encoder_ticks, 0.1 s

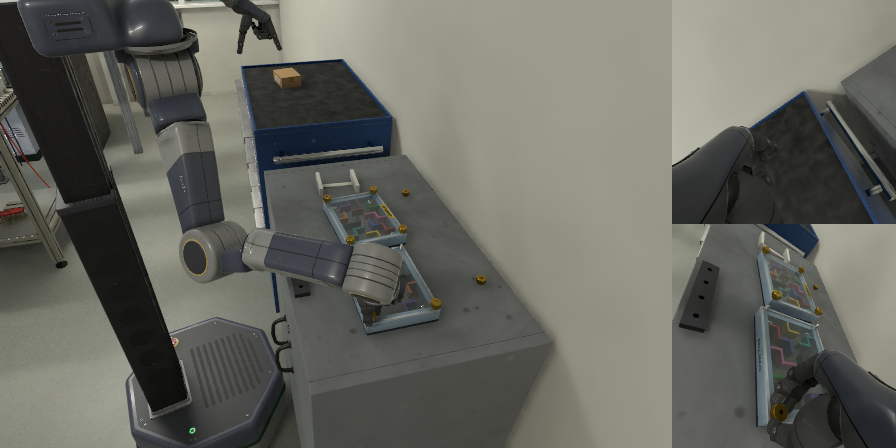R joints 87 41 -31 67 58 -110 -95, 306 -539 51, 0 0 -100, 67 75 0, 12, tips 15 32 124, 24 58 125, 6 59 125, -10 42 56, -22 41 51. L joints 87 93 -65 122 87 -77 30, 402 291 302, 0 0 -100, -99 12 0, 71, tips 15 12 123, 15 -104 124, 6 -44 74, -10 -41 66, -21 -39 60. Torso joints 690. Base. Camera 17 -979 643, 36 72 -60, 90 -45 0
3034,2514,1699,2811,2710,796,969,12,15,32,124,24,58,125,6,59,125,-10,42,56,-22,41,51,3040,3104,1304,3435,3043,1171,2390,71,15,12,123,15,-104,124,6,-44,74,-10,-41,66,-21,-39,60,690,0,0,2048

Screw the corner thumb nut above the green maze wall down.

3041,2497,1710,2835,2701,811,1009,0,16,45,120,23,51,123,6,52,122,-10,43,56,-21,41,51,3040,3104,1305,3435,3043,1171,2390,71,15,13,123,15,-106,124,6,-44,75,-10,-41,66,-21,-39,60,690,0,0,2048
